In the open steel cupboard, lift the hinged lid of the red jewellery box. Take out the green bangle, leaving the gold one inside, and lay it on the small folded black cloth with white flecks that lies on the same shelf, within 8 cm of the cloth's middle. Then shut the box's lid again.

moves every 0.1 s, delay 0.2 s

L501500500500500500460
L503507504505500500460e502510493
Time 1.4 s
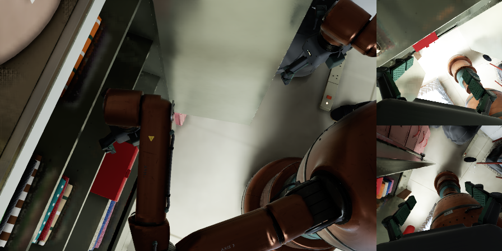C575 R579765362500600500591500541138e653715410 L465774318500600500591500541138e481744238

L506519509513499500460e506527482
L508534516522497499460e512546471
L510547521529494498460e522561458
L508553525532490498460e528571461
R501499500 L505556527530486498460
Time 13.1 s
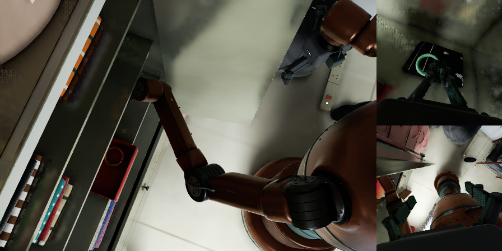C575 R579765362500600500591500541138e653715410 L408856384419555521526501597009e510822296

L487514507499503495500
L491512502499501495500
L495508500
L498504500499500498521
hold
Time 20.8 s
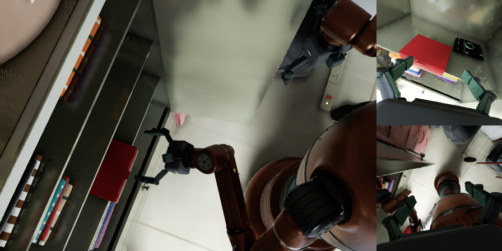C575 R579765362500600500591500541138e653715410 L459841320417553516519500598138e545836233

hold
hold
hold
hold
hold
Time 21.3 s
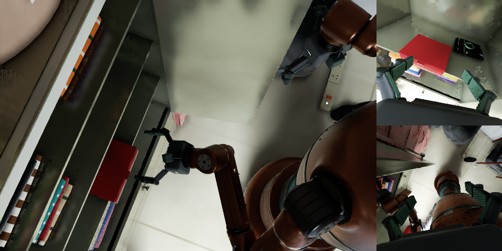C575 R579765362500600500591500541138e653715410 L459841320417553516519500598138e545836233

done
